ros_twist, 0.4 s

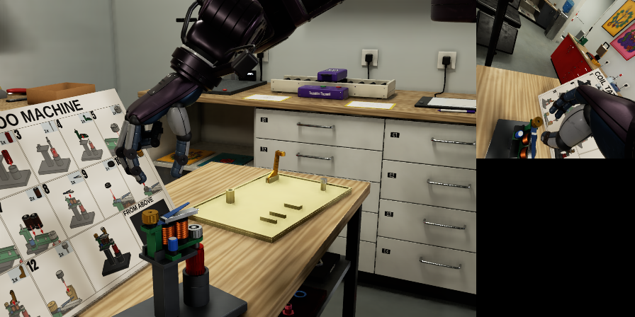R 492 67 217, 0 0 -100, 97 24 0, 30, tips 13 18 104, 20 60 105, 5 61 106, -8 34 56, -18 33 50. Base. Camera 435 683 402, -6 -96 -27, -100 7 0

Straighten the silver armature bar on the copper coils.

twist: {linear: {x: -0.021, y: -0.024, z: 0.013}, angular: {x: -0.01, y: 0.01, z: -0.71}}
gripper: {position: 0.030}
thumb: {thumb_x: 0.000, thumb_y: 0.000, thumb_z: 0.000}
index: {index_x: 0.000, index_y: 0.000, index_z: 0.000}
middle: {middle_x: 0.000, middle_y: 0.000, middle_z: 0.000}
ring: {ring_x: 0.000, ring_y: 0.000, ring_z: 0.000}
little: {little_x: 0.000, little_y: 0.000, little_z: 0.000}
cmd_vel: {linear: {x: 0.000, y: 0.000}, angular: {z: 0.000}}
